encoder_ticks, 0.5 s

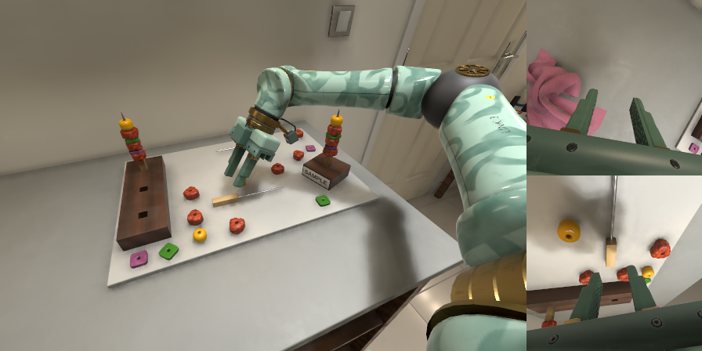R joints 120 60 -108 97 -76 77 100, 543 -240 84, 4 55 -83, -100 7 0, 34. L joints 109 50 -58 92 127 -137 -87, 598 325 250, 43 3 -90, 8 -100 1, 44. Torso joints 217. Base. Head -37 39. Camera 190 -52 402, 62 -47 -62, -61 -80 0
3414,2727,822,3147,1180,2925,3189,34,3284,2614,1390,3098,3494,492,1054,44,217,0,0,2048,1624,2487

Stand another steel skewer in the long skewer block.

3399,2792,807,3243,1175,2751,3411,34,3281,2613,1391,3098,3491,494,1053,44,218,0,0,2048,1624,2487
